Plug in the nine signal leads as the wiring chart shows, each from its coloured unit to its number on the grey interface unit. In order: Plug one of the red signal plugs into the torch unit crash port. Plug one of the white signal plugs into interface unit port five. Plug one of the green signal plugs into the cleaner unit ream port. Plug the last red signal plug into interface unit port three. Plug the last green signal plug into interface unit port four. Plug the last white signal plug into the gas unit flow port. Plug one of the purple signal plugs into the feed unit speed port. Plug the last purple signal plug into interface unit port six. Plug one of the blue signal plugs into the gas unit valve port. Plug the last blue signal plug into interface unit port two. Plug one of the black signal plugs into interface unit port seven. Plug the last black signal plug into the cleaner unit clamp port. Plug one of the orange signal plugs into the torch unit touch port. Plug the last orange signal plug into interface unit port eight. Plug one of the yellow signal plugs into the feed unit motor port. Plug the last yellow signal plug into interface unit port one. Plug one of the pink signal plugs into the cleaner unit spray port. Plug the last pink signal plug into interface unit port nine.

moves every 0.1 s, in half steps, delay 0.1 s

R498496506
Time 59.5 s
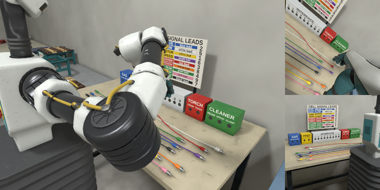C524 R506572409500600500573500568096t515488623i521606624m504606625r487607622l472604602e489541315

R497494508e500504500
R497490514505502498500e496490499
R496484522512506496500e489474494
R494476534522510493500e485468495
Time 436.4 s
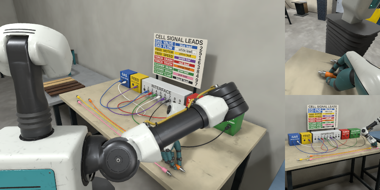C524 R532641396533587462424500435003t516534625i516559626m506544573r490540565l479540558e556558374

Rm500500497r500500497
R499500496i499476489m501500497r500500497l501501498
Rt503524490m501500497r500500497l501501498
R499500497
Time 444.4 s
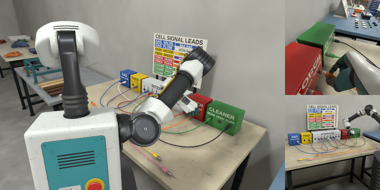C524 R569630480538587532564500423003t517535624i516559626m507545562r490543556l478542551e547542424

R501496503
R501496503
Rt501514496i502485495
Rt502517495i503483494
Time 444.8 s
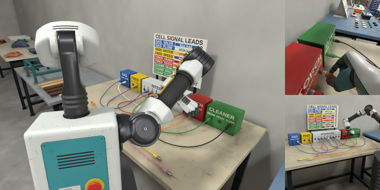C524 R569630481538587532564500423003t516535624i516559626m507545562r490543556l478542551e547543425

Rt502519493i503481492
Rt503521492i504478491
Rt503523491i505476490
Rt503524490i505476489
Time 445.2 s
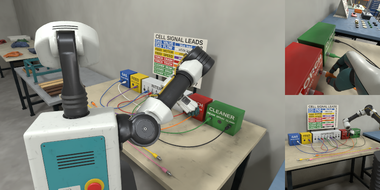C524 R569630481538587532564500423002t516536624i516559626m507545562r490543556l478542551e547543425

R497496497
R489496490
R486496484
R490496488t502518493i503482493
Rt501511496i502489496
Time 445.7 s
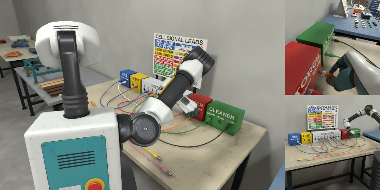C524 R568631479538586532564500423002t516536624i516559625m507545562r490543556l478542551e547542424

R497496497
hold
hold
hold
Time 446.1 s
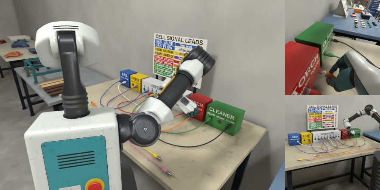C524 R568631479538586532564500423003t516535624i516559625m507545562r490543556l478542551e547542424

hold
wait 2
R502494501500494500500
R505494504500490500500
R505496504502492501500
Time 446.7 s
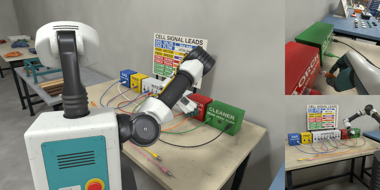C524 R568630480538586533566500425003t516535624i516559625m507545562r490543556l478542551e548542423

R503496503
R502496501
hold
R499496497
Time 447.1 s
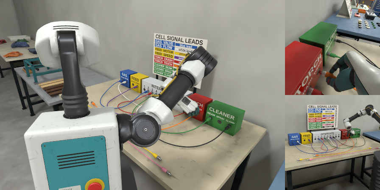C524 R569630481536586535568501427003t516535624i516559625m507545562r490543556l478542551e548542423

hold
hold
hold
hold
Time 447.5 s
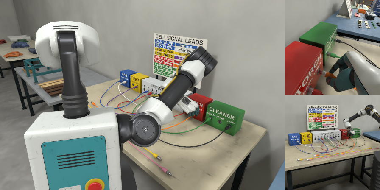C524 R569630481537586535568501427003t516535624i516559625m507545562r490543556l478542551e548542423

hold
R500496500
R502496501
R504496501
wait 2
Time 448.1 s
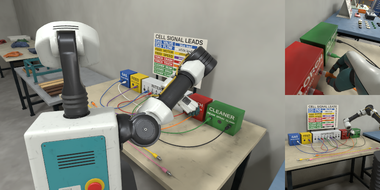C524 R570630481536586535568501427003t516535624i516559625m507545562r490543556l478542551e548542423

R500496500
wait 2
Rt502514496i502486496
R500496500500504500500t503521492i504479492m500500501l500499501
R498494506500510500500t503528488i505472487
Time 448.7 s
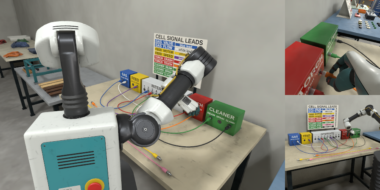C524 R570630481537586534567501426002t516536624i516559626m507545562r490543556l478542551e548542424

R497494508500510500500t504531486i506469484
R501496504500502500500t504533484i505465481l501500500
R507498498500496500500
R510500495500494500500i507466482m500500499
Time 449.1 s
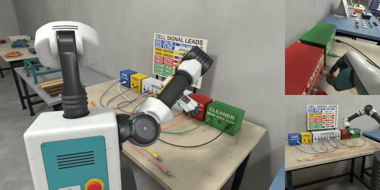C524 R570630482538587533565501424000t516537624i516558626m507545563r490543556l478541551e547543425

R510500497500498500500t505533483i507467482
R503498503501508498500
R499498508501516498500
R498496512501518498500
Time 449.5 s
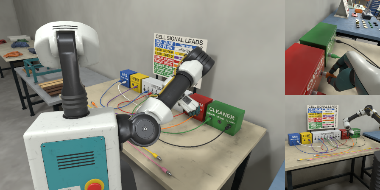C524 R571630482539587531562500421000t514537624i516559626m507545562r490543556l478542551e545543427

R501494509502512501500
R507494505502500501500
R510494502502494501500
hold
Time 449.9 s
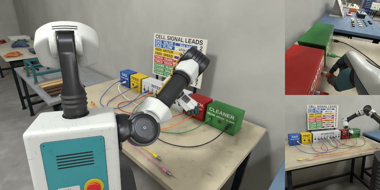C524 R571630483540587530559500419000t513537624i516559626m507545562r490543556l478542551e545543427

Rt509532484
R505498504501498498500
hold
hold
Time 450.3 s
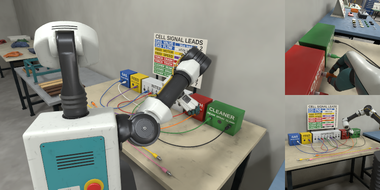C524 R571630483540587530560500420000t513537624i516559626m507545562r490543556l478542551e545543427

hold
R501494503t508526488i506472487
R498492499500500500500t503510497i502489497
R498492499t500499500i500501500
R498494499502498501500t500497500i500503500
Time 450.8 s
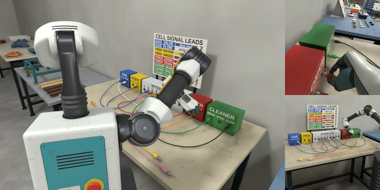C524 R571629483540587529560500420001t514537624i515560626m507545562r490543556l478542551e545543427

R500502494503488499500t500495500i500504500
R500510487503480499500t501491500i500507499m500500502r500500503l501498502
R500508489500484500500i499505499m500499507r500499504l501498506
R498500495500492500500t501496500i499502499m500499505r500496505
